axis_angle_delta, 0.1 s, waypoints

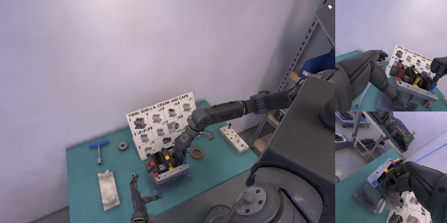R 403 -4 227, 0 0 -100, 30 96 0, 0, tips 4 31 105, 23 48 106, 6 38 58, -9 35 52, -18 34 47. L 416 206 226, 13 -92 -36, -98 -7 -20, 81, tips 12 25 95, 18 -104 95, 3 -104 96, -10 -104 93, -24 -101 75. Base. Camera 138 363 976, 48 -50 -72, -75 -66 -4

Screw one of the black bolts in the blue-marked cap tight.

right position: 0.0 0.0 0.0; thumb: 0.9 0.6 -0.1; index: -0.4 -1.0 -0.3; middle: 0.0 0.0 -0.1; ring: 0.0 -0.1 -0.1; little: 0.0 0.0 0.0
left position: 0.0 0.0 0.0; rotation: -0.88 -0.47 0.07 0.5; thumb: 0.1 0.1 -0.1; index: 0.0 0.0 0.0; middle: 0.0 -0.1 0.0; little: 0.0 0.0 0.1
base: 0.0 0.1 0.0
